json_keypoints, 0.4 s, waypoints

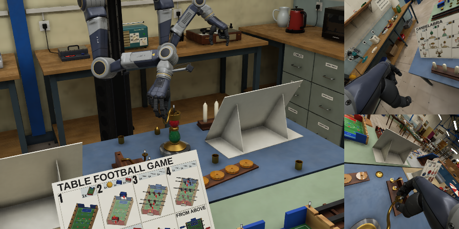R 519 -224 224, 5 -4 -100, 38 -92 5, 15, tips 16 30 124, 25 60 126, 5 59 125, -10 43 56, -22 42 51. L 303 400 367, 1 0 -100, -88 -47 0, 43, tips 15 -7 124, 15 -87 126, 6 -44 74, -10 -40 66, -21 -39 60. Base. Camera 1548 -1180 811, -66 64 -39, 71 71 -3
{"right": {"points": [513.4, -219.8, 343.3, 512.5, -207.9, 222.7, 525.9, -240.1, 224.4], "thumb": [15.5, 29.9, 123.7], "index": [24.5, 60.4, 125.8], "middle": [5.4, 59.2, 124.9], "ring": [-10.3, 42.7, 55.8], "little": [-22.0, 42.1, 50.7]}, "left": {"points": [302.4, 400.5, 486.9, 275.3, 385.6, 366.8, 330.8, 415.2, 367.0], "thumb": [14.9, -7.2, 124.2], "index": [14.9, -86.6, 125.8], "middle": [6.2, -43.6, 74.2], "ring": [-9.8, -40.3, 66.3], "little": [-21.1, -38.8, 59.5]}, "base": [0.0, 0.0, 0.000]}

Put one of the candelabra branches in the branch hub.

{"right": {"points": [511.2, -220.8, 340.9, 513.2, -215.5, 220.6, 521.1, -233.9, 221.6], "thumb": [18.4, 53.2, 114.9], "index": [21.1, 44.4, 119.7], "middle": [5.4, 51.1, 121.5], "ring": [-10.5, 43.0, 55.7], "little": [-21.6, 42.1, 50.6]}, "left": {"points": [301.5, 400.8, 487.3, 274.5, 385.1, 367.1, 330.5, 415.2, 367.5], "thumb": [14.9, -6.9, 124.3], "index": [14.9, -86.8, 125.8], "middle": [6.2, -43.6, 74.3], "ring": [-9.9, -40.3, 66.3], "little": [-20.8, -38.9, 59.6]}, "base": [0.3, 0.2, 0.000]}
